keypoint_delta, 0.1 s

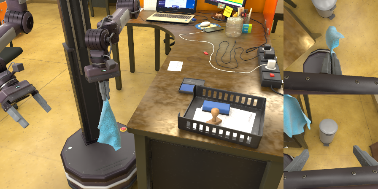R -367 492 667, 62 72 -32, -24 -21 -95, 110. L -151 492 769, 3 99 -13, -89 -3 -45, 2. Camera 1403, -2 54 84, 100 4 0

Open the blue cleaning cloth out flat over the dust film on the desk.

R500500500499500500500500500 L498532491506502518498501514
